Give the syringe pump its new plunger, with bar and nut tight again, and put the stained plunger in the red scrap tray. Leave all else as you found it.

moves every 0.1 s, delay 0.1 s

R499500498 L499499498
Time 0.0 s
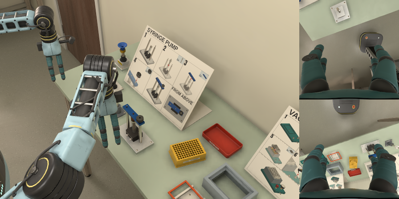C543 R470682413500600500472500596112t519434631i519566631m481566631r481434631e453640340 L411701507500600500528500404112t519566631i519434631m481434631r481566631e336652489

hold
R501499500501503498500
R504499503504507495500
R508499506507511492500 L499499499
R513499508510516489500
R516497511514520486500
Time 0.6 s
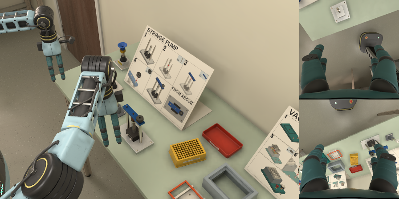C543 R473682416508600506483496598112t519434631i519566631m481566631r481434631e453639338 L411701507500600500528500404112t519566631i519434631m481434631r481566631e336652489

R519494514518524484500e493487489
R520490517523526483500e491484486
R520486519529527484500e490483483
R517482521535526486500e490483480
R512477523540523489500e489483477
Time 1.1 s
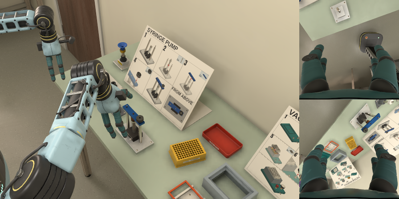C543 R483678424537588529516463591112t519434631i519566631m481566631r481434631e449632332 L411701507500600500528500404112t519566631i519434631m481434631r481566631e336652489

R506471525546518493500e489484476
R498463528551509496500e491487473
R488453533554496498500e496494472
R476444534551481498500e503502473
R461442530545468496500e510509476
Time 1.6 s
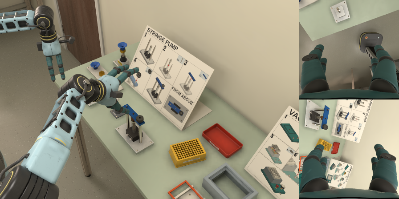C543 R483663437549551570521415547112t519434631i519566631m481566631r481434631e446628323 L411701507500600500528500404112t519566631i519434631m481434631r481566631e336652489

R448449519535459494500e514514477
R436463505525453493500e516517478
R429482489514450493500e517520479
R428505474503450492500e516521480
R434529460490452491500e514521481
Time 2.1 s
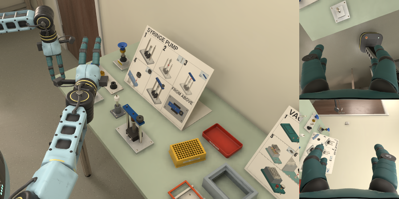C543 R455646442489513599494401512112t519434631i519566631m481566631r481434631e451634312 L411701507500600500528500404112t519566631i519434631m481434631r481566631e336652489

R446549448480457489500e513520482
R464565438470463487500e511519483
R484574432464471484500e510518484
R503577428459480482500e508518486
R520573427457488479500e506516487
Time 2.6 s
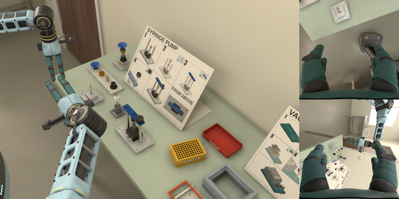C543 R439673417451554569465416541112t519434631i519566631m481566631r481434631e456642303 L411701507500600500528500404112t519566631i519434631m481434631r481566631e336652489

R533566427457496478500e505515488
R543556430459502477500e504513489
R547545434462507477500e503511491
R548534439467510477500e502509492
R545524446471512478500e502508493
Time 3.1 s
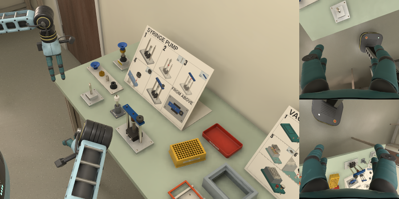C543 R457697387475593526448464578112t519434631i519566631m481566631r481434631e457649297 L411701507500600500528500404112t519566631i519434631m481434631r481566631e336652489

R539516453476512481500e501506495
R532510462481511484500e501505497
R524506471486509487500e501504498
R516503481490506491500e501502499
R508501489
